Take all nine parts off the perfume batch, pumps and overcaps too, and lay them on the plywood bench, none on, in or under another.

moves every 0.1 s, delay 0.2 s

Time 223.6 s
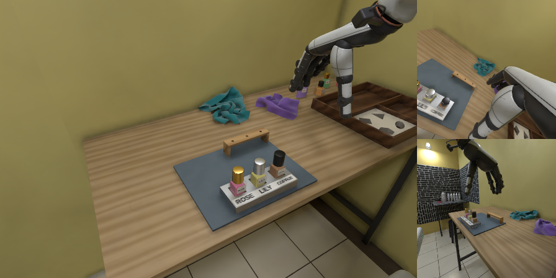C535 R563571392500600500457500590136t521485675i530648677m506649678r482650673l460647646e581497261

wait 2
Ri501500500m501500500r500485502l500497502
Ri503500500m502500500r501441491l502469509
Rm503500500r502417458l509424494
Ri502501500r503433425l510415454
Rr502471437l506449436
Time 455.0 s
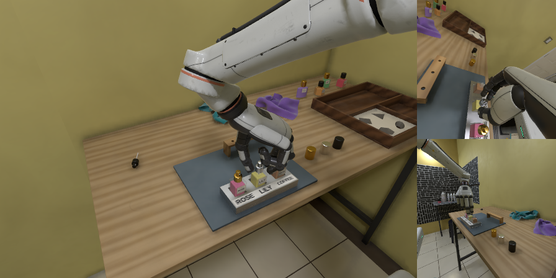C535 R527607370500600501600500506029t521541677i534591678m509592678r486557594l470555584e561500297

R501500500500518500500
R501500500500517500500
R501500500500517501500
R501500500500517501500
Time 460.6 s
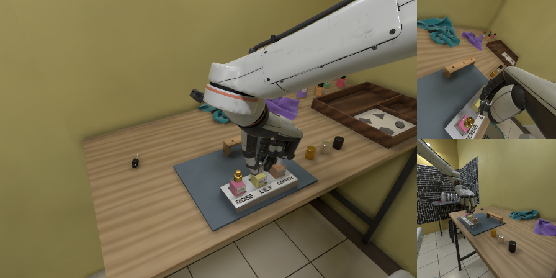C535 R527607370500600500571500571010t521548676i533579678m509580678r485561579l469560572e575496283

R501499499500483501500
R501499499501483501500
R501498500501482500500
R501499500500482500500
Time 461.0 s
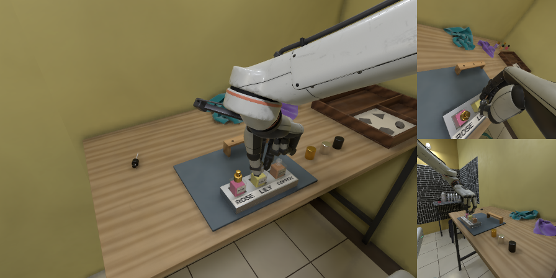C535 R527607370500600500549500587010t521548676i533579678m509580678r485561579l469560572e582495277

R501499500500482501500t498515496
R501499500500483501500
R501499500501483501500
R501499500500482501500
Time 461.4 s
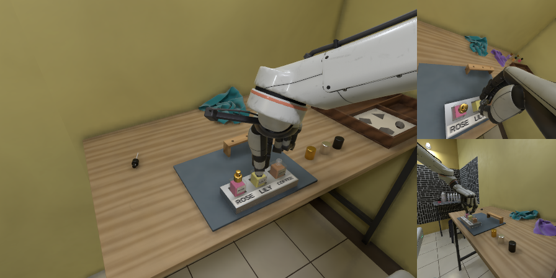C535 R527607370500600500523500597010t521548676i533579678m509580678r485561579l469560572e588496271

R502499499500482500500
R502499499500483500500
R501499500500483501500
R501499500500482501500
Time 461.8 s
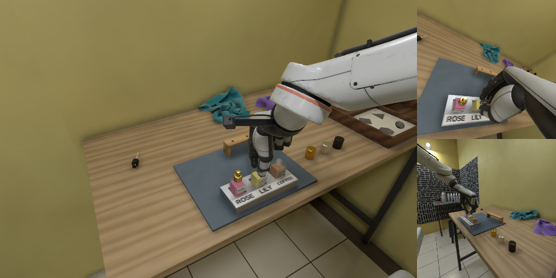C535 R527607370501600500496500600010t520547677i533579678m509580678r485561579l469560572e591497265

R501499500500482501500
R501499500500484501500
R501499500500484501500
R501499500500484501500
